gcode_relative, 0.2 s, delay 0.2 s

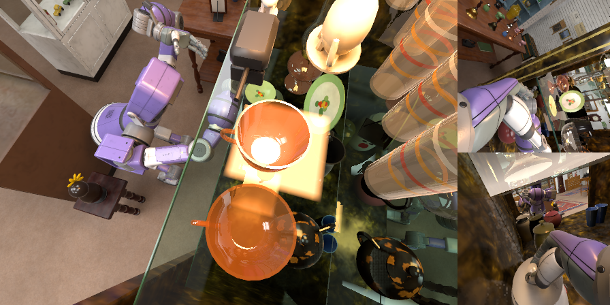R 640 270 908, 35 68 -64, 88 -47 -1, 9, tips 15 29 124, 16 60 125, 6 45 63, -10 43 55. L 316 199 1141, 72 -69 0, -63 -66 41, 96, tips 15 12 123, 21 -106 124, 4 -106 125, -13 -107 122. Camera 624 -358 1726, -11 34 -93, 96 27 -2

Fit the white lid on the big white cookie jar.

T1 G91 G1 X1.6 Y1.6 Z-7.1 A-0.4 B0.9 C0.1 S0.0
T2 G91 G1 X0.0 Y0.1 Z0.0
